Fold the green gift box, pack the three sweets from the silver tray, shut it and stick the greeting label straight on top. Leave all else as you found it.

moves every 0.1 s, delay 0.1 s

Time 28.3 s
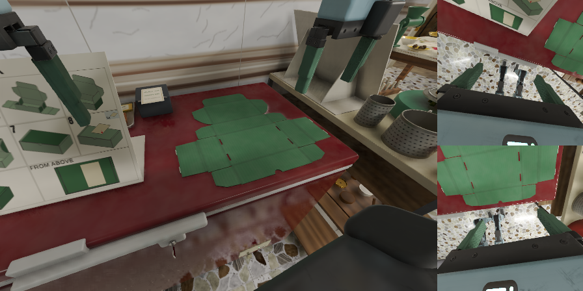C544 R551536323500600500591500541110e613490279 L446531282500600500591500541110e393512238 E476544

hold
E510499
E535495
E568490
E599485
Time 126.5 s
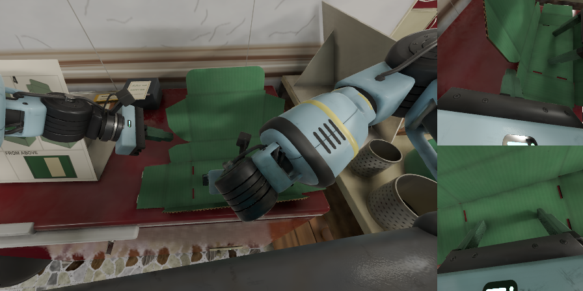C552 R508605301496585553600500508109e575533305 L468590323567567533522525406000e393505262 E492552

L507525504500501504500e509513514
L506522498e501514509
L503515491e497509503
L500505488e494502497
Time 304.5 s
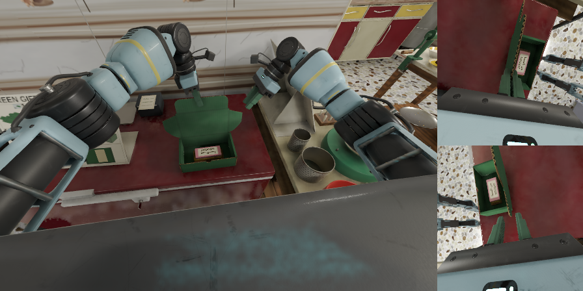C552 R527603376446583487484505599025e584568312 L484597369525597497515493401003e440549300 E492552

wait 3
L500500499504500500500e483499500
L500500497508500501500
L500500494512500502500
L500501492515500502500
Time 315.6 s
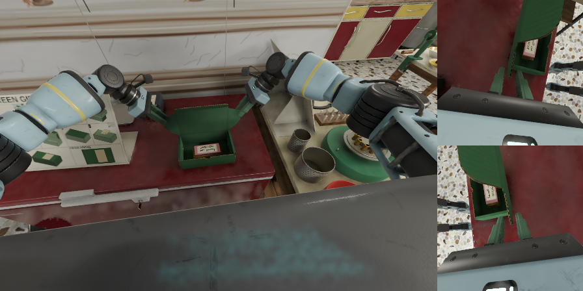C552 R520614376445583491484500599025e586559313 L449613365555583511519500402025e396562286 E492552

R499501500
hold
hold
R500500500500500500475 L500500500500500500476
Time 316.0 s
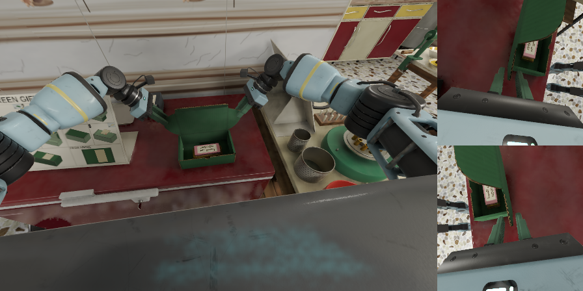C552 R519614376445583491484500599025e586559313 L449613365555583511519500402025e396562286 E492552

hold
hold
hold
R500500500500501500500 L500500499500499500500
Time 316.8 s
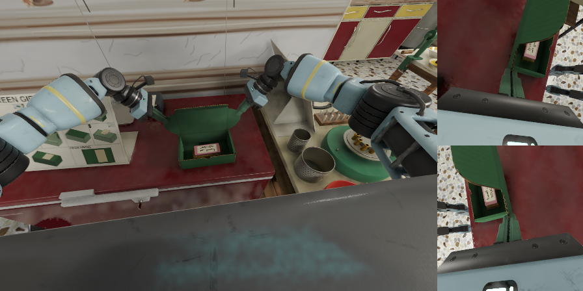C552 R519614376444583495492500600002e590558312 L449614364553583515526501404002e392562283 E492552

R501501495500516500500 L502500494500485499500
R501501495500516500500 L502500494499485499500
R501501495499516500500 L503500495499485499500e489493493
R500501495499516499500 L503500496499485500500
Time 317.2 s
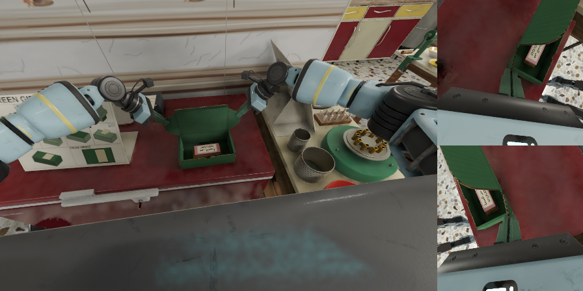C552 R519614374444583509515500599002e599556309 L450614362549583527548501412002e386561279 E492552

R500500495499516499500e510489496 L503500496499485500500
R499501495500516499500e508488497 L503500496499485500500
R498501495500516499500e506489498 L503500496499485500500
R498501495499516499500e504490499 L503500496499484500500
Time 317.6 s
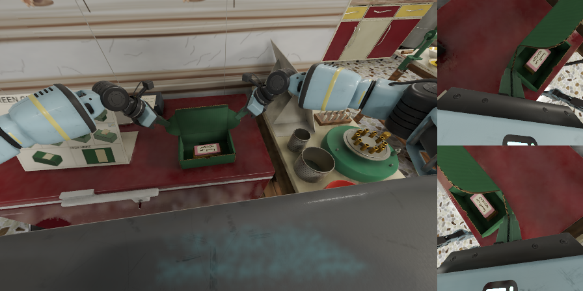C552 R519614371448583522539500592002e603552308 L451614360542583538567501425002e383558278 E492552

R498501495499515500500e502491500 L503501496499484500500
R498501495499515500500 L503501497499485500500
R498500495499516500500 L503500497499484500500
R498500495499516499500 L504500497499484500500
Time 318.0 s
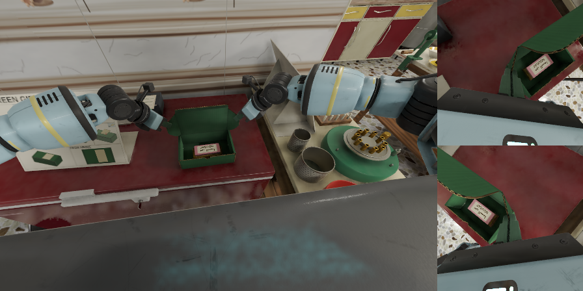C552 R518614369454582534559500581002e603549307 L453614358532583547582501443002e383558278 E492552

R498500496499516499500 L504500497499484500500
R497501497499516499500 L504500498499484500500
R497500497499517500500 L504500498499484500500
R497500497500517500500 L504500498500484500500
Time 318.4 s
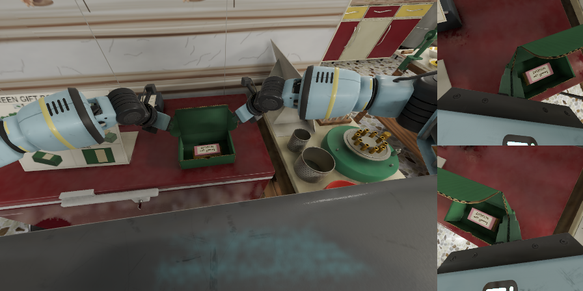C552 R516614367464583543576500564002e601549309 L455613357520583552593501464002e386559280 E492552

R497500498500517500500 L504500499500484500500
R496500499500517500500 L504500499499484499500
R496500498499516500500e486499506 L504500499499484499500e513500509
R495500498500516500500 L505500499500484500500
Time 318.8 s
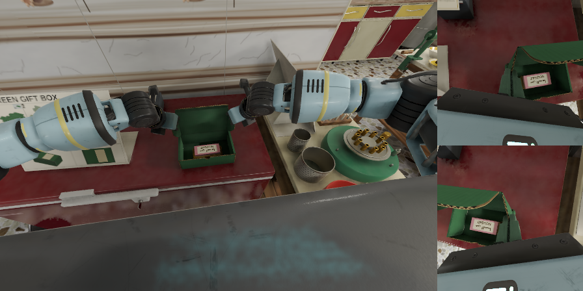C552 R514614366475583550590500544002e596550311 L458613357508583555599500486002e391560283 E492552

R495500498500517499500 L505500500500484500500
R495500499500517500500 L505500501499484500500
R495500499499516500500 L505500501500484500500
R496500499500515500500 L505500500500485500500
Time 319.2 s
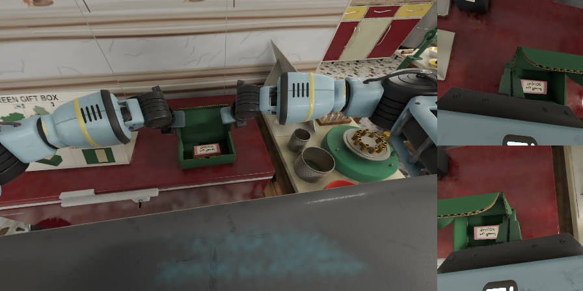C552 R512614365488583555598500521002e589551313 L460613357494583555599500510002e398561288 E492552

R497500499500512500500 L504501500500488500500
R498500499500508500500 L502500500500492499500
R499500500500505500500
hold
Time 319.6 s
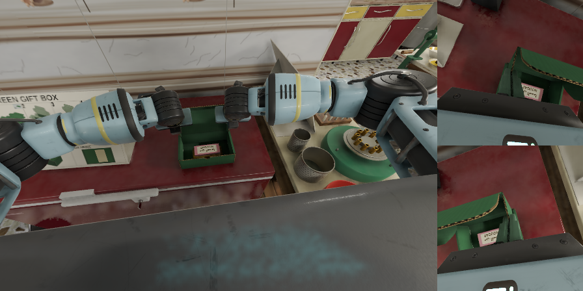C552 R510614365496583556600500506002e585552315 L462613357486583554597500525002e402562290 E492552

L500500500500499500500
hold
hold
R501501498502500500500 L500501498502500500500
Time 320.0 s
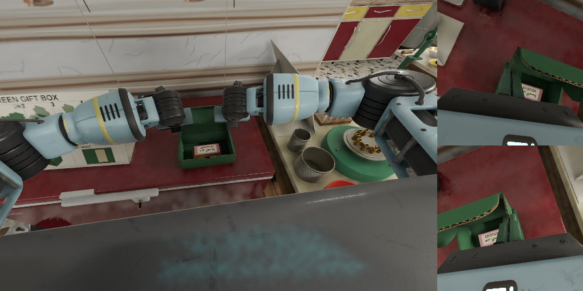C552 R510614365497583556600500505002e584552315 L462613357486583554597500526002e402562290 E492552

R502502496505500500500 L500502496505500501500
R502504493508500501500e504503499 L500504494508499501500e496503497
R502505492510500501500e504505499 L500505492510499502500e495504497
R502506491511501501500e504508498 L500506491511499502500
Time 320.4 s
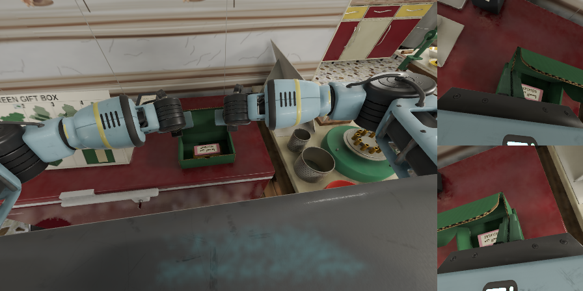C552 R511615363495577564600501506002e586554314 L462615355484577562597499525002e401564289 E492552

R502506491511501502500 L500506490512499502500
R503506492511501502500 L500506491512499502500
R503507493511501501500 L500508492511500502500
R503507493512501501500 L500508492512500502500
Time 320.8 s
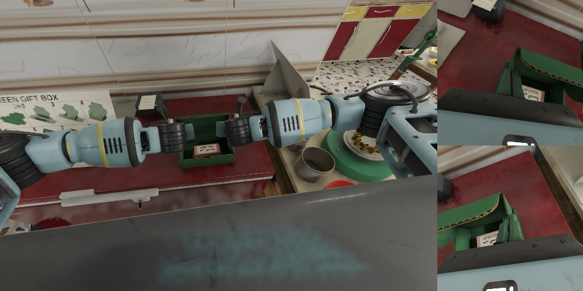C552 R511618359494564576600503506002e588559313 L463617352482565574597498525002e400568287 E492552

R502508493512501502500 L500508492512499502500
R502508493511500502500 L500509493512499502500
R503509493511500502500e497513498 L500509493511499501500e504512498
R502509493511501502500 L500509493511499501500e505512498
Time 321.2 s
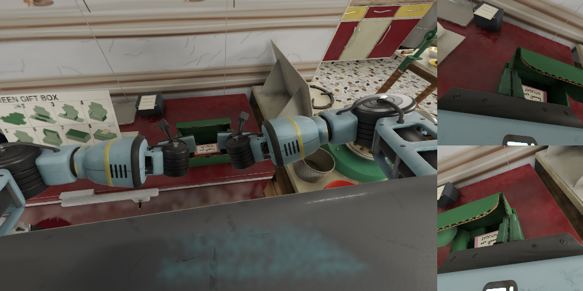C552 R512621356492549587600504507002e587565312 L463620348481550585597496524002e401574285 E492552

R501509494511501502500 L500509494511499502500e506513497
R501510494511501502500 L500510495512499502500e507514497
R502510494511501502500 L500510495511499502500
R502511495511500502500 L500511495511499502500
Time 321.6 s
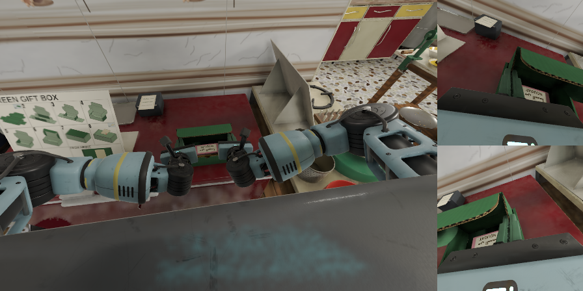C552 R512624354491533594600506507002e584572310 L464624346480533592597494524002e403580284 E492552

R502510496510500502500 L500510496511499501500
R501509496508501502500 L500508496508499501500
R501506497505501501500 L500505497505499501500
R501504498
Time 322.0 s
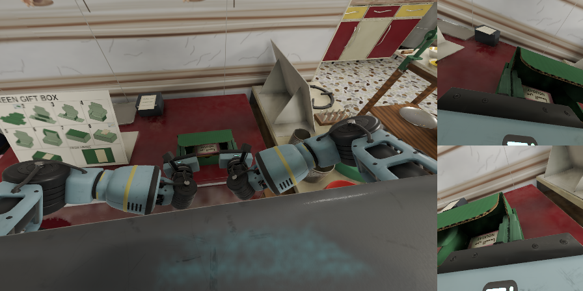C552 R512628352491518598599507508002e582578308 L464627344479519596597493523002e406585282 E492552

L499501500
L499501500
hold
R500500500500500500500
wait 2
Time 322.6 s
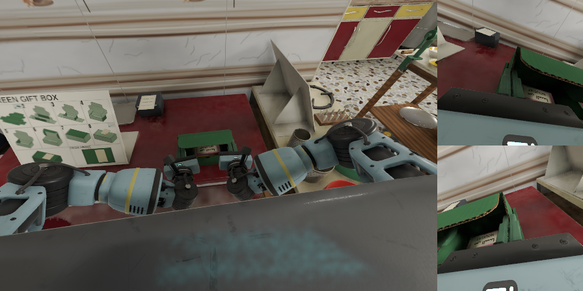C552 R512628352490517598599507509002e582578308 L464628344479518596597493523002e406585282 E492552

hold
R500500500500500500516
hold
hold
hold
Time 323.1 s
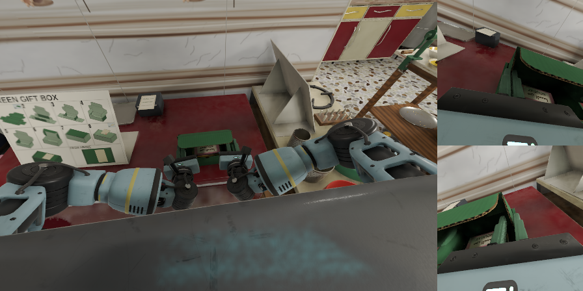C552 R512628352490517598599507509018e582578308 L464628344478518596597493523002e406585282 E492552

L500501500500500500500
R500500496
R501500491
R502498486499501501500
R503496483
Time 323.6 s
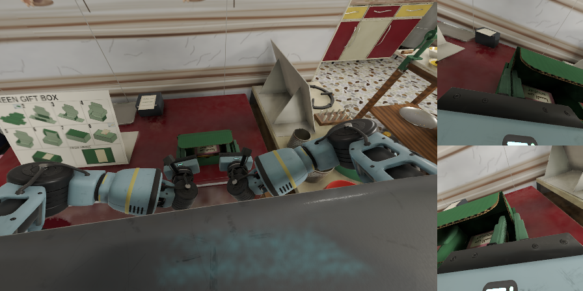C552 R513628349490517598599507508018e583579308 L464628344479517596597493523002e406585282 E492552

R508494483497499500500e509495499
R515493486494499499500e518487500
R520490492489498499500e527480499
R521489497484498498482e534473498
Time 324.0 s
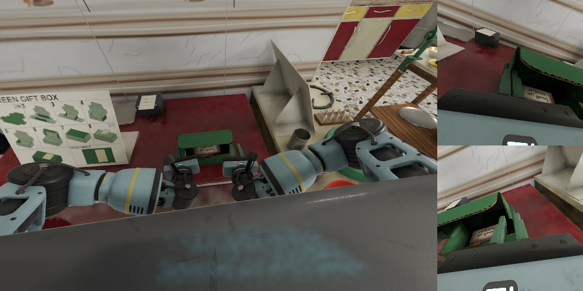C552 R517625342490524596599507509018e591574307 L464628344479517596597493523002e406585282 E492552

R515486501482497498500e530470498
R507485503482497499500e522469499
R500486503482497499500
R497484504482497499500
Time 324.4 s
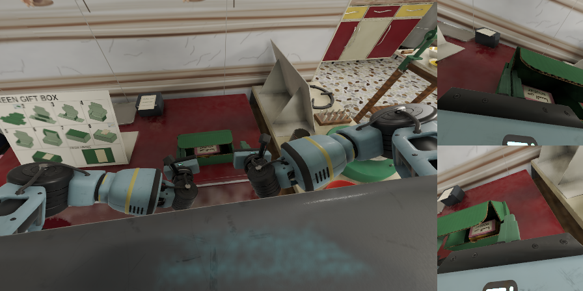C552 R523619343487549586599508511000e601561307 L464628344479517596597493523002e406585282 E492552

R497484504482497498500
R497484505482497498500
R493486507481498499500e499472503
R489489509481498499500e493474506
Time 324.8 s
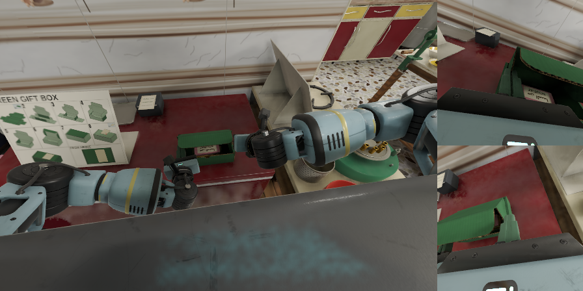C552 R521612345484570569599509513000e603550307 L464628344479517596597493523002e406585282 E492552

R482492512482497499500
R477496514482497498500
R474496517482497498500
R472496518481497499500
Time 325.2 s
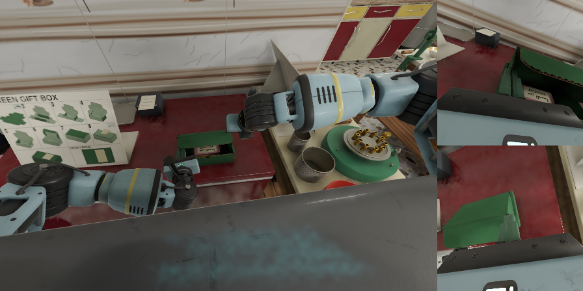C552 R513609350484587547598510515000e594543312 L464628344478517596597493523002e406585282 E492552

R472499518482497499500
R471503516483497499500
R472512513485498499500
R474520511487498499500
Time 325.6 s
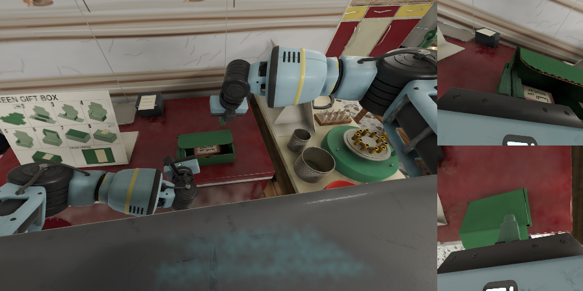C552 R500609358484596521598513516000e577545317 L464628344479517596597493523002e406585282 E492552

R479524510491499500500
R485525509494499500500e472514501
R492521506
R497517503
